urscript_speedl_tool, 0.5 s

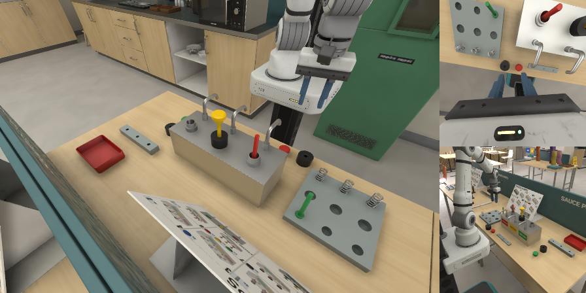R 233 277 449, 0 100 0, -92 0 40, 36. Base. Camera 556, -1 70 72, 100 2 0

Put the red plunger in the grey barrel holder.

speedl(in_tool([0.163, 0.134, 0.002, 0.00, -0.01, 0.36]), a=5)
rq_move(172)
set_base([0.000, 0.000, 0.000])
